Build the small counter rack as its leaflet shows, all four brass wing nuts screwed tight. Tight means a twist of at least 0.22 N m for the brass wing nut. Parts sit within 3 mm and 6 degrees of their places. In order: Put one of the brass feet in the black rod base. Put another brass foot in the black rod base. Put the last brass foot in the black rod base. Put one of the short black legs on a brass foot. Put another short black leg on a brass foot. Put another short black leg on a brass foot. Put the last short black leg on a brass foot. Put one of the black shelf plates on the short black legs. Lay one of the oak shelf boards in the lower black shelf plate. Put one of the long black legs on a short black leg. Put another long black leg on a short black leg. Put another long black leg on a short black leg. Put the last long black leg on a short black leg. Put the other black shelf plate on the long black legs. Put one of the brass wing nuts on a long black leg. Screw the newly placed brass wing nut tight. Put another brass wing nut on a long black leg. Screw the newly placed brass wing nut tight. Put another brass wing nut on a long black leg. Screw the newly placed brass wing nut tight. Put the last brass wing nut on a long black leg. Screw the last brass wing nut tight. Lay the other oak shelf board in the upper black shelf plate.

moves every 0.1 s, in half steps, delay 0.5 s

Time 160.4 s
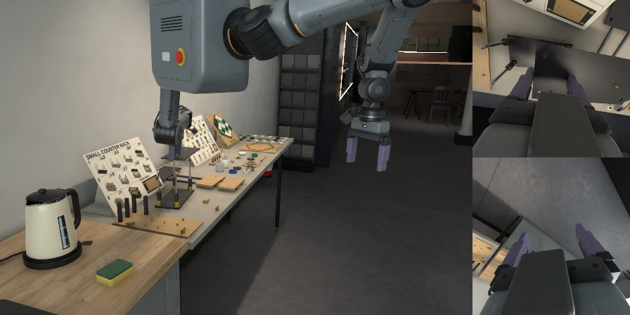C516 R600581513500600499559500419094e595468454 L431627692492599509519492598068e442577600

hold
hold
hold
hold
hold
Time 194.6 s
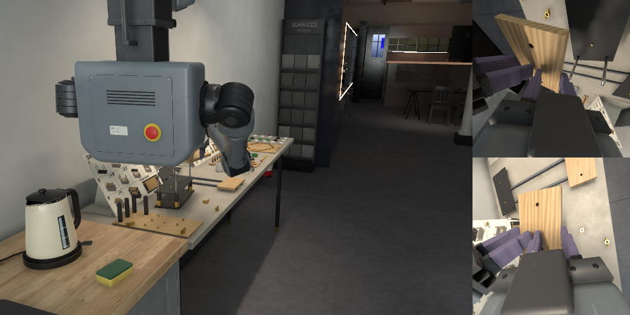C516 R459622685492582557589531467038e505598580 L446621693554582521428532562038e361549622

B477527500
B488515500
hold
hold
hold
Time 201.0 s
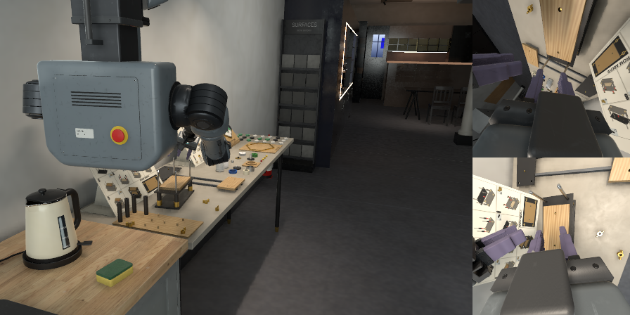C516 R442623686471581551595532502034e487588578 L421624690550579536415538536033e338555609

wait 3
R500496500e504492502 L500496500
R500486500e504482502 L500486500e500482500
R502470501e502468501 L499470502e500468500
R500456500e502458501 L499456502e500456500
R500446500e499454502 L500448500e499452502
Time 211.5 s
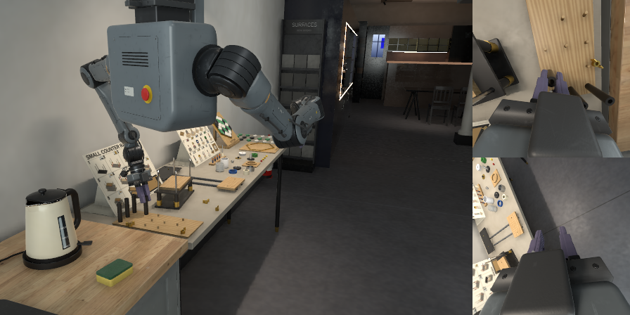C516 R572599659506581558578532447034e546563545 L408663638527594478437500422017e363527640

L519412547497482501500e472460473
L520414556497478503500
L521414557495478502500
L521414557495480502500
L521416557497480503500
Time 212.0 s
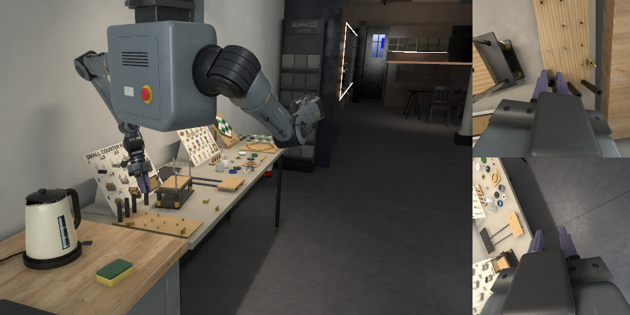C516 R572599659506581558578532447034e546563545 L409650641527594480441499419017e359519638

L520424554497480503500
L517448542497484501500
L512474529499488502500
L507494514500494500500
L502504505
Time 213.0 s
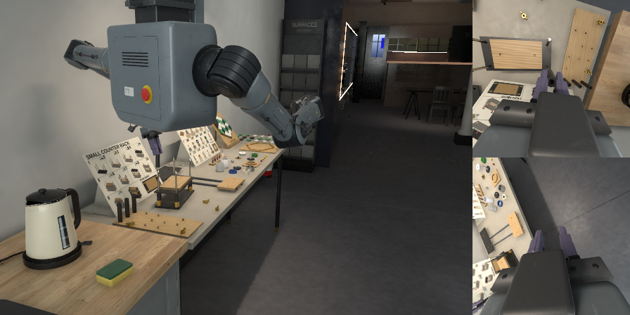C516 R572599659506581558578532447034e546563545 L417616664529594484468494405017e353509631

L502508501
L502510501497500501500
L500510500
L500510500500500500500
L499510502
L501512503
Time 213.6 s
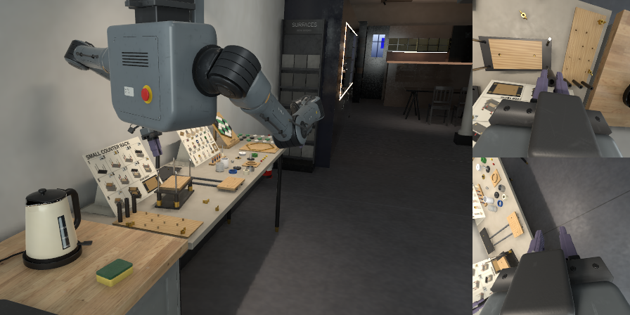C516 R572599659506581558578532447034e547563545 L417617664529594484468494405017e353509631

L502512501
L502510501
L501510503
L501508503
hold
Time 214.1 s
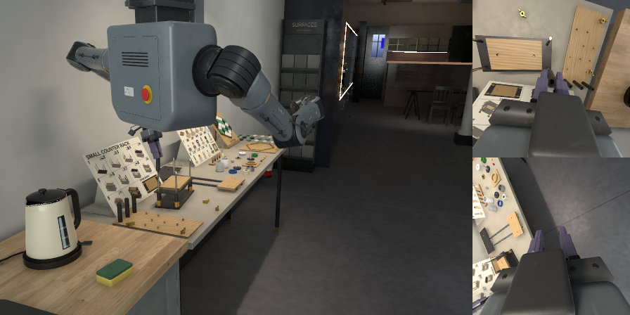C516 R572599659506581558578532447034e546563545 L418620664529594483468493406017e354510633

hold
L498508499508500497500
L497516497511500494500
L497526497509500495500
L499538497503500497500
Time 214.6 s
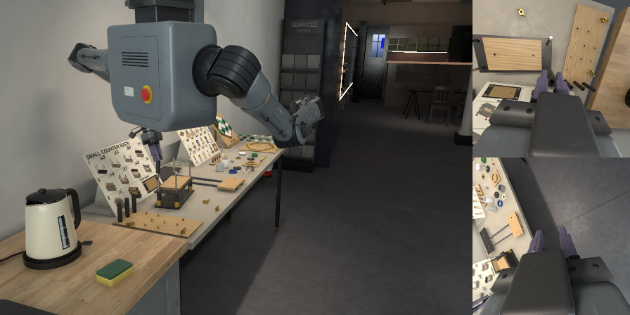C516 R572599659506581558578532447034e546563545 L418623664529594483468492406017e355512634

L500554500
L499564502
L500560500
L500550500
L500534500
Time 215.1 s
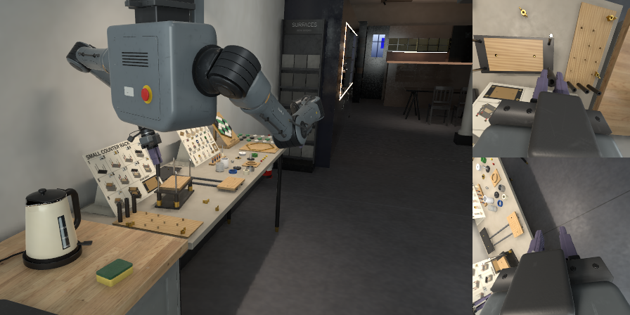C516 R572599659506581558578532447034e546563545 L417628664532594488468499405017e355511633

L500518500500500500516
L500506500
L500502500
hold
hold
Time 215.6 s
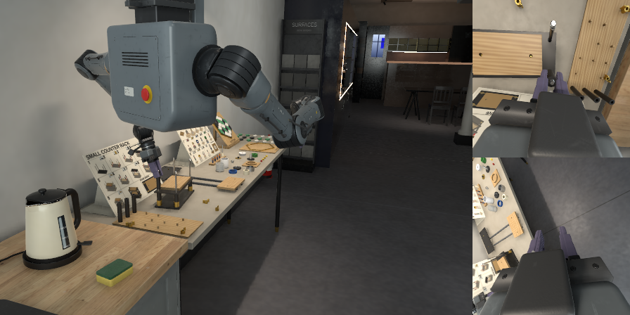C516 R572599659506581558578532447034e546563545 L417644664532594488468499405017e360519639

L500500500
hold
hold
L482482506
L465466511500500500506
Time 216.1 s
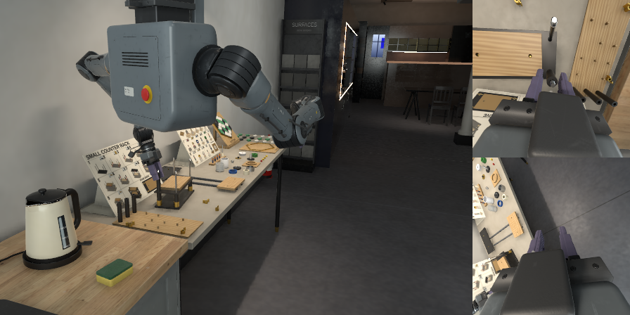C516 R572599659506581558578532447034e547563545 L417645664532594488468499405033e360520639

L453468508502504501500
L454480496500512500500
L460498483500522500500
L466512477501530498500
L469520470500534500500
L471524466500536500500
L469526465500536500500
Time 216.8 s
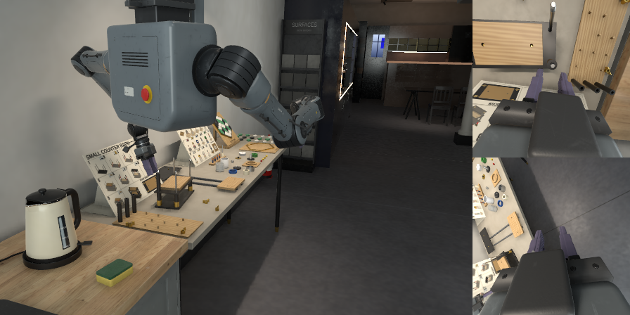C516 R572599659506581558578532447034e546563545 L409639665532594488466499406033e357515636

L469526465500534500500
L469526465500534500500
L469526465500534500500
L472524469500530500500
L478520475500524500500
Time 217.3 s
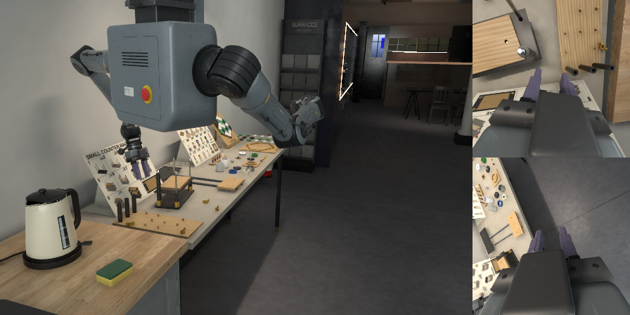C516 R572599659506581558578532447034e547563545 L400644656526594478436500423039e357515636

L486512483500516500500
L493506491500508500500
L497502497
hold
hold
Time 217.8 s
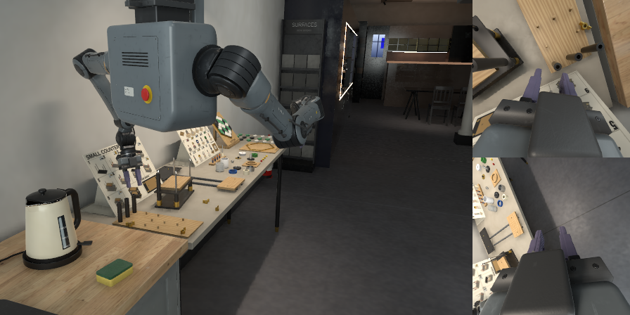C516 R572599659506581558578532447034e546563545 L392650648520594472418500443039e358517637

L507522490
L513542479501502503500
L513548479
L507542488500500500500
L502530494
L501518498
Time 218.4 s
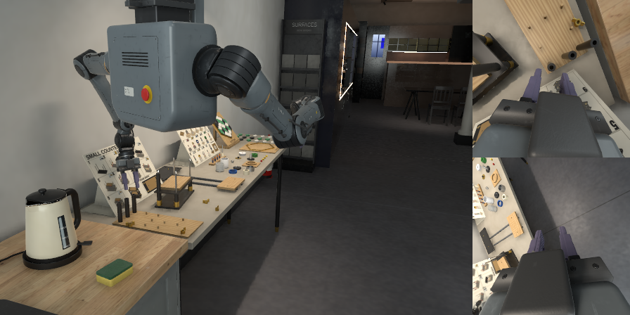C516 R572599659506581558578532447034e547563545 L391651646518594471415500447039e359518637

hold
hold
L500500500500500500461
hold
hold
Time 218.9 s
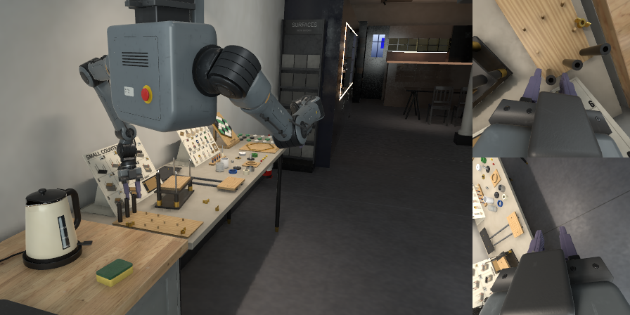C516 R572599659506581558578532447034e546563545 L393662643517594471415500448039e362526640

hold
hold
hold
hold
hold
L502470501
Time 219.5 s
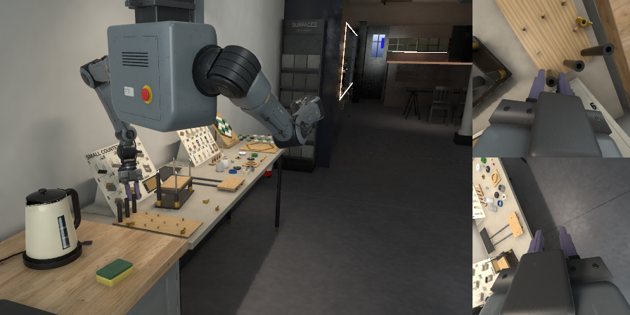C516 R572599659506581558578532447034e547563545 L393663642518594471415500448019e363527640

L507440503500498500500
L527426514500490500500
L550424521498484499500
L565426526496478500500
L573430529496474500500e491488492
L576432530496474500500
L578432531496474498500
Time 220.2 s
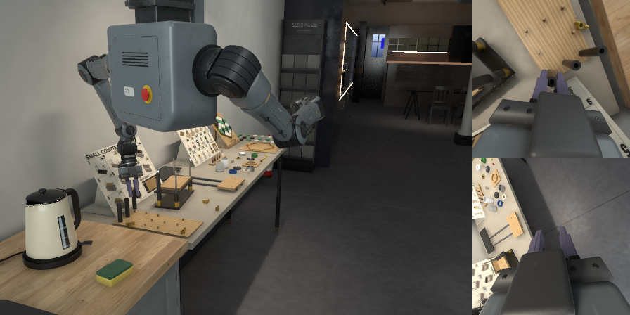C516 R572599659506581558578532447034e546563545 L394656643517594471415500447018e360522639

L578432531496474498500
L577432533496474500500
L575434532496476500500
L573438529497476501500
L556458522498480499500
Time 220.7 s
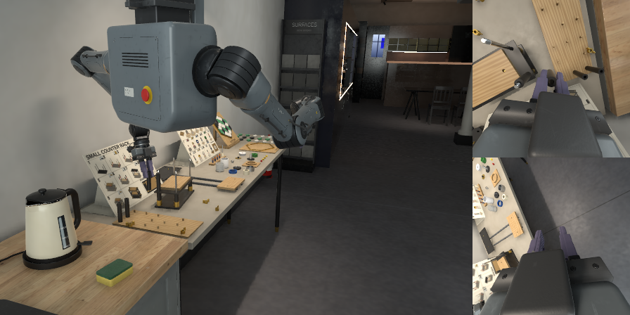C516 R572600658506581558578532447034e547564545 L411636650523594473428498431018e357515636

L539482515498488499500
L520500509498494499500
L507506503
L498506499
hold
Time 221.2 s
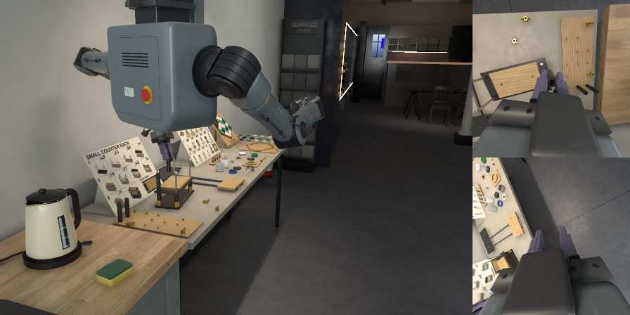C516 R572599659506581558578532447034e546564545 L432618659529593477447496415018e359515638

hold
hold
L500502500
L502506501
L502510501
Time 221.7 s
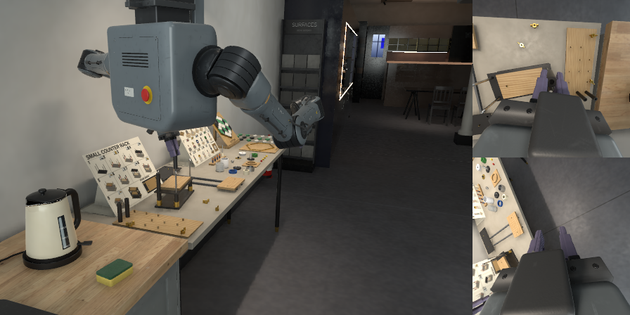C516 R572599659506581558578532447034e546564545 L437617661531592477452495412018e361517640

L500512500
L500512500
L500510500
L499510502
L499512502
L501512503
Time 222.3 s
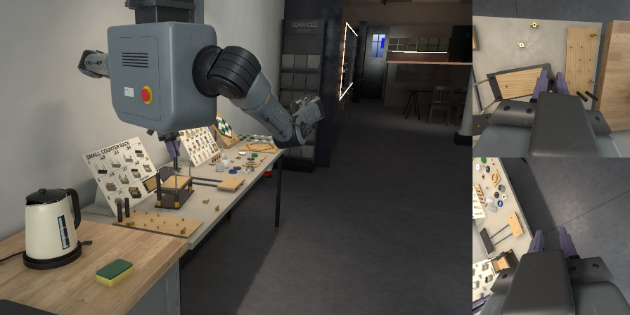C516 R572599659506581558578532447034e546564545 L438618661531592478452495412018e361518640

L501510503
L500510504
hold
hold
hold
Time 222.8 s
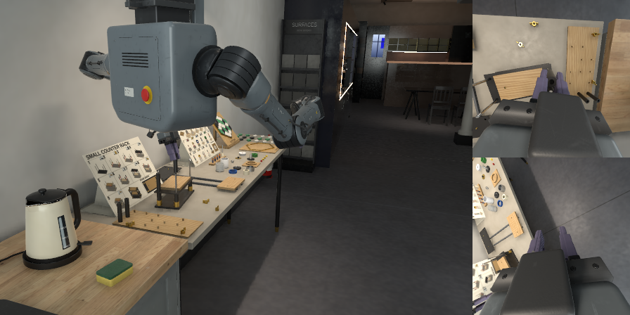C516 R572599659506581558578532447034e546564545 L438621661531592477452495413018e362519641

L500506500508500501500
L502514496513500501500
L502526496511498500500
L501538498
L500554500502500501500
